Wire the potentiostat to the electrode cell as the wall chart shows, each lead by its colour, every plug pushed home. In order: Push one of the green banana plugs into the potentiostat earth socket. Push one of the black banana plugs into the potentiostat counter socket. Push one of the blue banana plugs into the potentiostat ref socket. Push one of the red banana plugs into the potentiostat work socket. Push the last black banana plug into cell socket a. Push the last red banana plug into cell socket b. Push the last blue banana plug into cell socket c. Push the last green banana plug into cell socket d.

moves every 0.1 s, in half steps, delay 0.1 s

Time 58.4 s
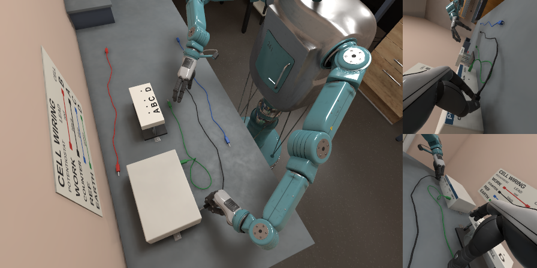C560 R494679400487594469464466413096t515488623i521606624m504606625e507637509 L519698293450586506544532416001t516465624i516443625m506455563e588643324

L499500496493502498500e524520491
L499500501486504497500
L500500506480508493500t502484494i503515494
L500496508478508493500t502481493i503518493
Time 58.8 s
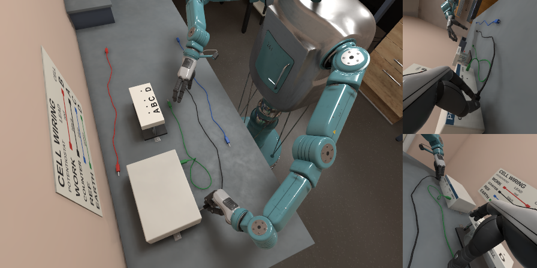C560 R494680400487594469464466413096t515488623i521606624m504606625e507637509 L519698293452588501543525413001t516465624i516443625m506455563e593648322

L497498506478508493500t502482493i503517493
L498500504478508493500t501486495i502513495
L498498504476508492500
L500500506476508492500
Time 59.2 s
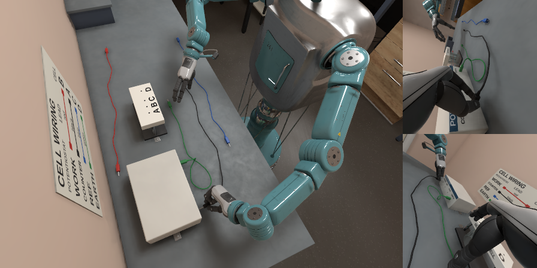C560 R494679400487594468464466413096t515488623i521606624m504606625e507637509 L519698294456589489539508408001t516465624i516443625m506455563e599650320

L498500504476508492500
L498502504478508493500
L498500504480508493500
L500502503485506495500
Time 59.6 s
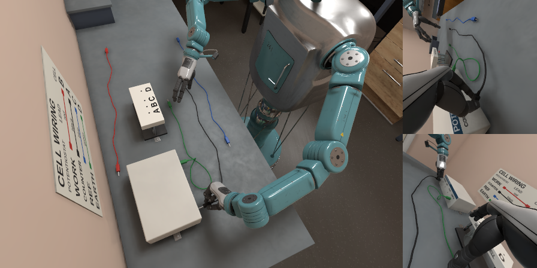C560 R494679400487594468464466413096t515488623i521606624m504606625e507637509 L518698295460589476533490406001t516465624i516443625m506455563e602650319

hold
hold
hold
L500502497
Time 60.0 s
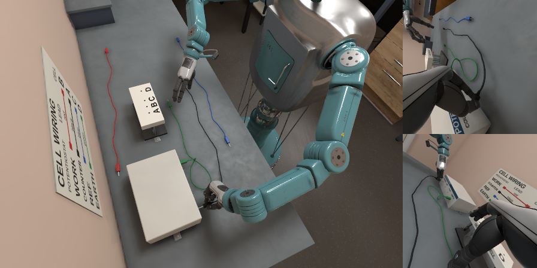C560 R494679400487594468464466413096t515488623i521606624m504606625e507637509 L518698295461588473531485406001t516465624i516443625m506455563e602649319

L499502496
L497502497499500499500
L497502497
L496500498
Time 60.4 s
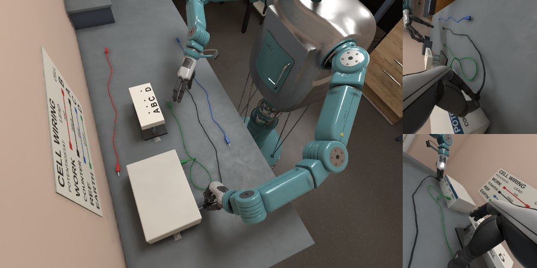C560 R494679400487594468464466413096t515488623i521606624m504606625e507637509 L518698294462588472531484406001t516465624i516442625m506455563e601649319

L496498498
L496498498
L496498498
L496500498
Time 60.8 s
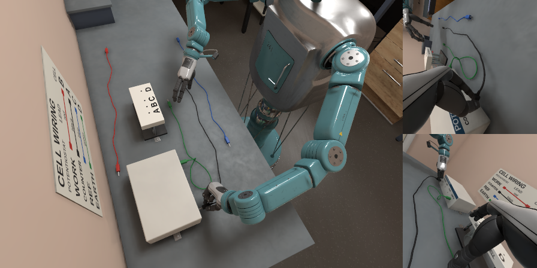C560 R494679400487594468464466413096t515488623i521606624m504606625e507637509 L517698293462588472531484406001t516465624i516442625m506455563e600649319

L496500498
hold
hold
hold
hold
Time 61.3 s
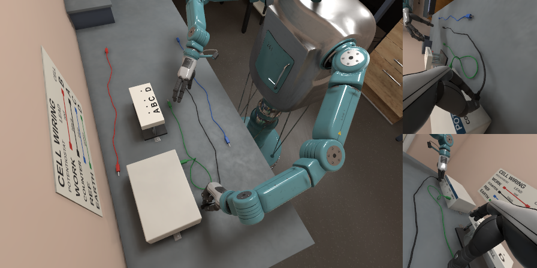C560 R494679400487594468464466413096t515488623i521606624m504606625e507637509 L517698293462588472531484406001t516465624i516442625m506455563e599649320

hold
hold
hold
Lt500487496i502515495
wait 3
